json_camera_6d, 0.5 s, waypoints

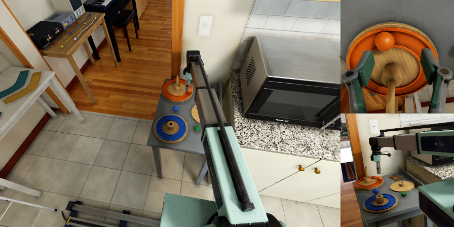R 132 -192 1133, 0 60 80, -42 72 -55, 68. Camera 895, 0 -60 -80
{"arm": {"position": [0.132, -0.192, 1.133], "rotation": [0.906, 0.337, -0.254, -0.422, 0.724, -0.545], "gripper": 0.068}}

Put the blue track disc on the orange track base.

{"arm": {"position": [0.074, -0.102, 1.028], "rotation": [0.472, 0.705, -0.529, -0.882, 0.380, -0.279], "gripper": 0.068}}
